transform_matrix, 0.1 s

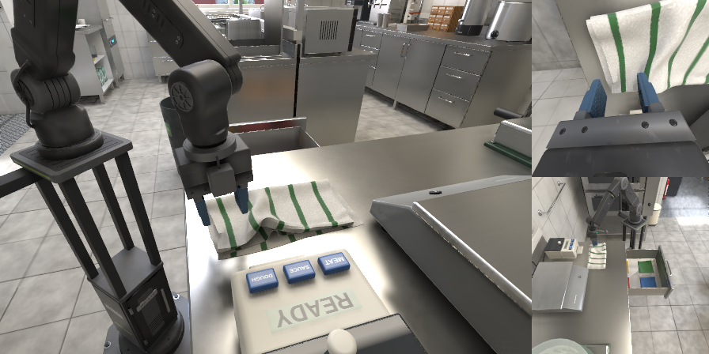R 466 -27 936, 4 5 -100, 61 79 7, 50. Camera 689 -283 1211, -41 73 -55, 87 49 0
matrix: -0.794 0.606 0.042 0.466 0.608 0.792 0.054 -0.027 -0.001 0.069 -0.998 0.936; gripper: 0.050

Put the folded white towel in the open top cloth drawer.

matrix: -0.727 0.685 0.051 0.461 0.687 0.724 0.063 -0.014 0.007 0.081 -0.997 0.923
